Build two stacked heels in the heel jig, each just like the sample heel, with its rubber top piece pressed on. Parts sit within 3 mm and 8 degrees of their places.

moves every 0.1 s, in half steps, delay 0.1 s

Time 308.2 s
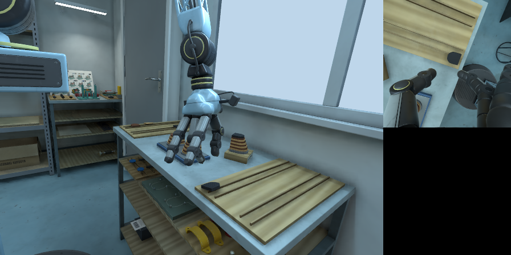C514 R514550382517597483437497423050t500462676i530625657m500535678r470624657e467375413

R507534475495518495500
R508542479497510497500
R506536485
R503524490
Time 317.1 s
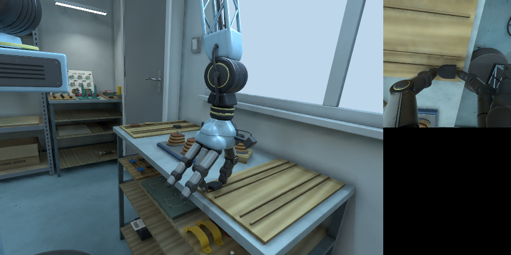C514 R519567374499600499422499437048t500463676i530624657m500535678r470625657e488387390

hold
Rt500499500
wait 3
Rt500500501m500499500
Rt500504500m500495500
hold
Rt500505500m500495500
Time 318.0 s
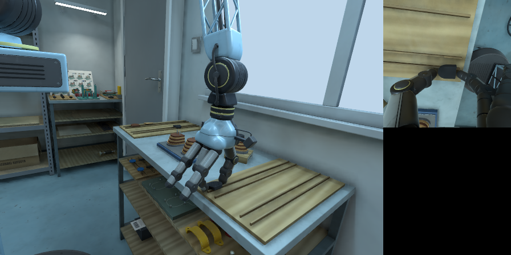C514 R519567374499600499422499437045t500464676i530624657m500532678r470625657e488387390

Rt500505500m500495500
Rt500501500m500499500
Rt500503499i500499501m500495498r500499501
Rt500506498i500493506m500490497r500495504
Rt500508498m500488497r500491508
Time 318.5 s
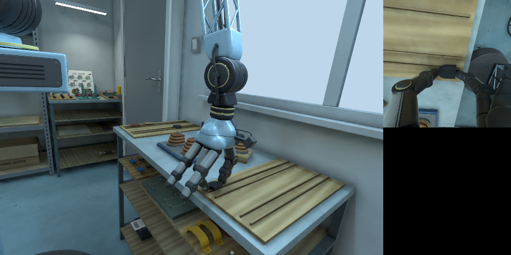C514 R519567374499600499422499437040t500466676i530624658m500530678r470624657e488387390

Ri500492506m500489497
Rt500508498i500492506m500488497r500492506
Ri500492506r500492506
Ri500492505r500492506
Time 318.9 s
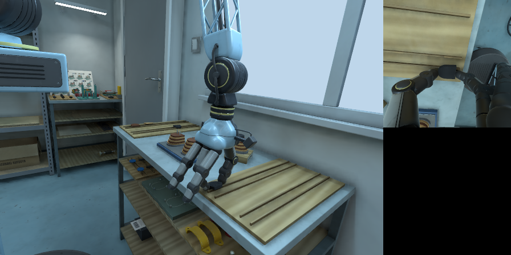C514 R519567374499600499422499437039t500467676i530614666m500529678r470614666e488387390

Ri500492505m500489497r500492505
R500494500i500492505r500496502
R500488500i500492505
R498484499i500493504r500496502
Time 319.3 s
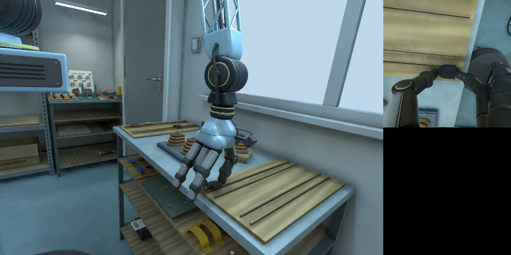C514 R519566374499600499422499437039t500467676i530604672m500529678r470606671e488387390

R498484501r500494503
R499484502r500493504
R500484500
R500490500i500498501r500495502
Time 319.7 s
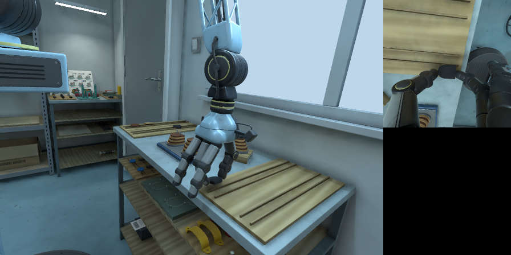C514 R519562374499600499422499437039t500467676i530599675m500529678r470600674e485384392

hold
hold
Rr500498501
R500498500
R499492504
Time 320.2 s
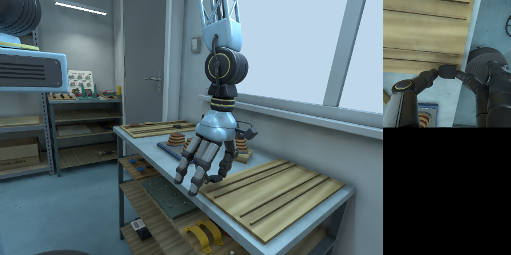C514 R519562374499600499422499437039t500467676i530598676m500529678r470596676e484384392

R496486507500498500500
R494478513500492500500
R495474517499484502500
R493476519501476502500
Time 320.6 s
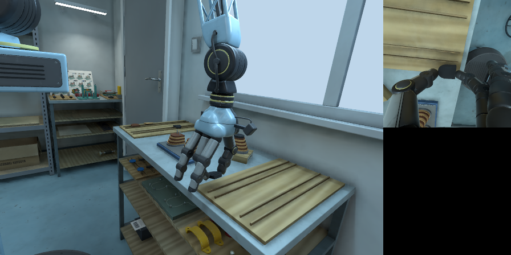C514 R518559376499600499424499435039t500467676i530597676m500529678r470595677e482381394

R491484518501468502500
R493488517501464502500
R495488519503464505500
R495486519503464505500
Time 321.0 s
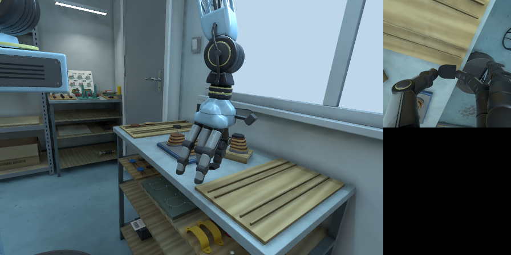C514 R517555380498600500440498420039t500467676i530597676m500529678r470595677e478378395

R495486517501464502500
R495484517501464502500
R495484517503464503500
R496486515503464503500
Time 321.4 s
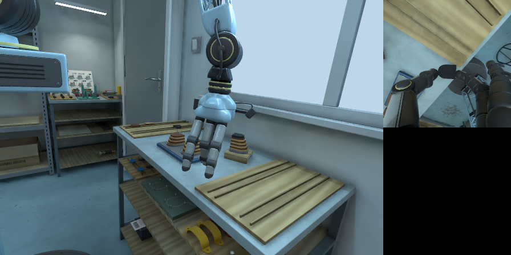C514 R516551384495600500465498406039t500467676i530597676m500529678r470595677e476376395

R494486515503464503500
R493486519501464504500
R495486519501464504500
R496490524501464502500
